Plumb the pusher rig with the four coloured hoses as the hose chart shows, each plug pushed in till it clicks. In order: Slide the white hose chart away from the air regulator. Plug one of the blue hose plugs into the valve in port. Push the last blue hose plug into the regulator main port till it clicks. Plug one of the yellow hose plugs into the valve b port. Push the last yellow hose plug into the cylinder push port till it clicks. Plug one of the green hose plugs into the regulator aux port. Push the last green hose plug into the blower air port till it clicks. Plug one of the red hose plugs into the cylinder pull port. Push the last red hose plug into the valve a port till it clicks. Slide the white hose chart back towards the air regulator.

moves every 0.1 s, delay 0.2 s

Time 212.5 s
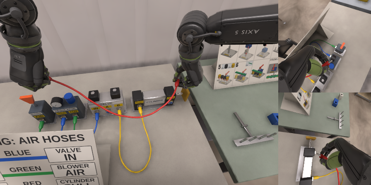C553 R539605337461591515588542478010t515534624i524558625m506559625r490543556l478542551e597528299 L428579323492585552539455580010t515465624i523440625m506441625r490457555l478458551e388515274

R503542483496483496500 L520516496500506500500
R503542484498484496500 L520517496500506500500
R503540485499486496500 L519516496500505500500
R502534488500489497500 L516513496500504500500
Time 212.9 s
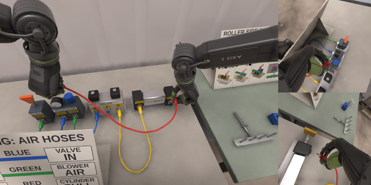C553 R540624329465594500594535500010t515534624i524558625m506559625r490543556l478542551e595535303 L437587322497585552545455577010t515465624i523440625m506441625r490457555l478458551e392516279

R501528490501491497500 L512510497500503499500
R501519493501493498500 L509507497500502499500
R500511495500496499500 L506504498500502500500
R500504497
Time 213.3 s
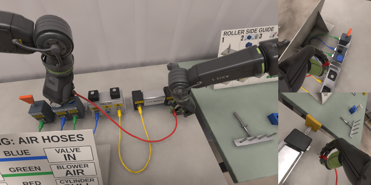C553 R540637325469595496594531514010t515534624i524558625m506559625r490543556l478542551e592542306 L443592321500585552548455575010t515465624i523440625m506441625r490457555l478458551e396517284

R501500499
hold
hold
hold
